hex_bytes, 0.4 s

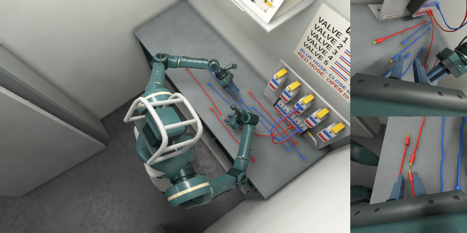R 145 1345 460, -46 82 33, 58 0 82, 21. L 203 1291 606, 62 55 -56, -32 -47 -82, 24. Base. Camera 1393, -12 93 34, 99 12 0

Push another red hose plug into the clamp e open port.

7598239277E880B84ECE2800800800800800800C94800800800
